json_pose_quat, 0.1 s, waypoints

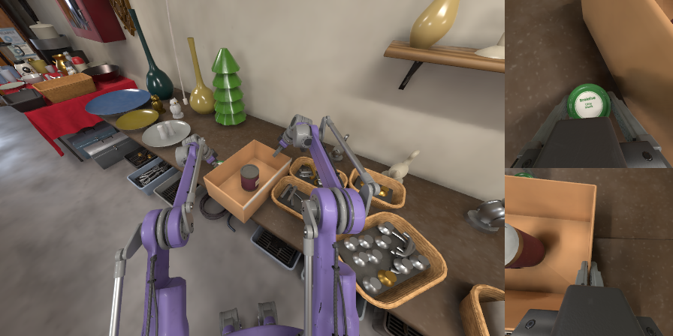R 675 -241 964, 31 27 -91, 66 -75 0, 5. L 707 50 880, 17 -43 -89, -92 -38 0, 71. Camera 38 -13 1558, 68 -11 -72, -16 -99 0
{"right": {"position": [0.675, -0.241, 0.964], "rotation": [0.074, -0.916, -0.343, -0.197], "gripper": 0.005}, "left": {"position": [0.707, 0.050, 0.880], "rotation": [0.133, 0.808, -0.540, 0.197], "gripper": 0.071}}

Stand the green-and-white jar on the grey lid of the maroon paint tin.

{"right": {"rotation": [0.071, -0.916, -0.343, -0.194], "gripper": 0.000}, "left": {"rotation": [0.132, 0.808, -0.538, 0.199], "gripper": 0.061}}
